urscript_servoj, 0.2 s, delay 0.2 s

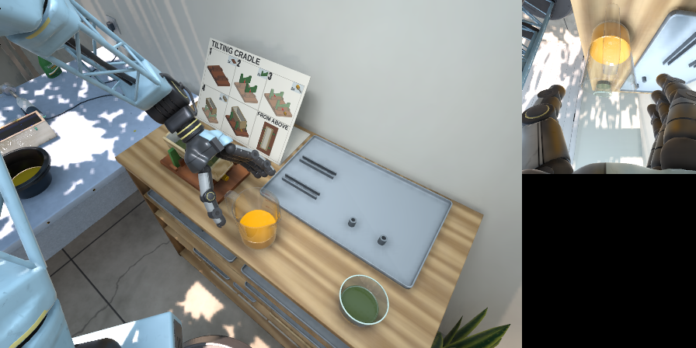R joints 3 25 -19 123 -35 61 53, 411 -300 171, -53 -44 -73, 64 -77 0, 150, tips 0 -88 176, 30 86 178, 0 86 178, -30 86 178. Torso joints 516. Base. Camera -10 -266 756, 62 -13 -78, -25 -97 -4
servoj([0.0592, 0.4326, -0.3339, 2.1538, -0.6048, 1.0571, 0.9170])
rq_move(4)
set_thumb([0.000, -0.088, 0.176])
set_index([0.030, 0.086, 0.178])
set_middle([0.000, 0.086, 0.178])
set_ring([-0.030, 0.086, 0.178])
set_torso([0.516])
set_base([0.000, 0.000, 0.0000])

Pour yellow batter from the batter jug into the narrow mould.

servoj([0.0438, 0.4663, -0.3320, 2.1491, -0.6159, 1.0576, 0.9404])
rq_move(5)
set_ring([-0.030, 0.085, 0.178])
